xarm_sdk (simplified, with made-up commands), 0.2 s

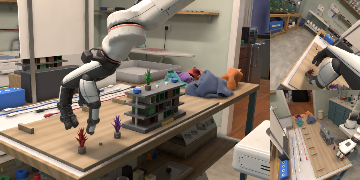R 522 426 946, 0 0 -100, 100 0 0, 50, tips 21 31 177, 34 102 179, 9 102 178, -14 57 93, -30 55 84. Base. Camera -74 975 1233, 59 -78 -23, -79 -61 3
arm.set_servo_cartesian([522.0, 425.7, 946.4, 179.8, -0.2, 90.1])
arm.set_gripper_position(313)
arm.move_thumb(21.1, 30.7, 176.7)
arm.move_index(33.7, 102.2, 178.5)
arm.move_middle(9.2, 102.1, 178.0)
arm.move_ring(-13.7, 56.7, 93.5)
arm.move_little(-29.9, 55.5, 84.4)
base.move(0.0, 0.0, 0.0)

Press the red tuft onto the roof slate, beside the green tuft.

arm.set_servo_cartesian([520.6, 424.1, 920.3, 179.8, -0.2, 90.1])
arm.set_gripper_position(311)
arm.move_thumb(21.2, 31.2, 176.7)
arm.move_index(33.7, 101.4, 178.5)
arm.move_middle(9.2, 102.0, 178.0)
arm.move_ring(-13.8, 56.7, 93.7)
arm.move_little(-30.1, 55.7, 83.9)
